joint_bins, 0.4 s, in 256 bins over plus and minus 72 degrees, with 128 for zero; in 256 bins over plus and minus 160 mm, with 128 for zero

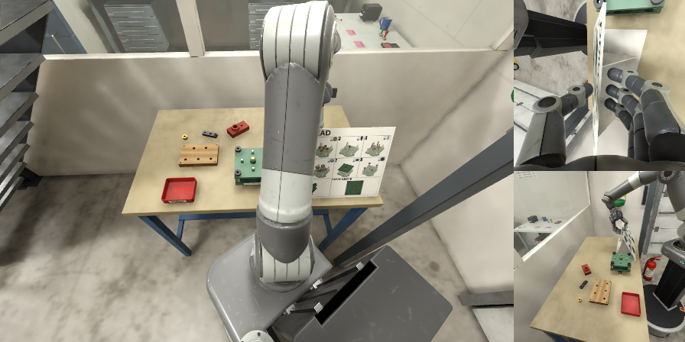R joints 33 28 -23 91 -31 104 -55, 327 -378 255, -35 24 -91, 75 -51 -42, 21, tips 0 -23 175, 30 21 178, 0 21 178, -30 21 178. Torso joints 817. Base. Head -36 55. Camera -2 114 795, 46 -34 -82, -59 -81 0

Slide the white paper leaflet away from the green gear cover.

128 128 128 129 129 127 129 15 128 132 128 128 123 128 128 124 128 128 124 128 128 128 128 128 128 128
